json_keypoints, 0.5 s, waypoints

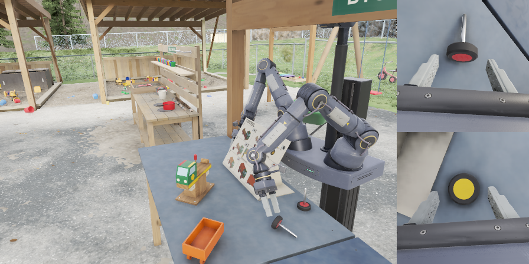R 270 -417 44, 48 14 -87, 27 -96 0, 76. L 539 196 62, 8 57 -81, 85 39 36, 74. Base. Camera 1213 886 715, -44 -84 -32, -88 48 -4
{"right": {"points": [212.5, -433.8, 148.0, 256.9, -371.2, 44.1, 283.0, -463.3, 43.9]}, "left": {"points": [529.3, 126.9, 160.2, 579.2, 214.0, 79.3, 499.3, 177.7, 45.6]}, "base": [0.0, 0.0, 0.000]}

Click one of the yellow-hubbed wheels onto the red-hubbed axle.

{"right": {"points": [227.0, -430.9, 121.2, 271.5, -368.5, 17.2, 297.5, -460.6, 17.1]}, "left": {"points": [530.6, 145.2, 134.2, 581.1, 232.7, 54.2, 501.5, 196.5, 19.7]}}
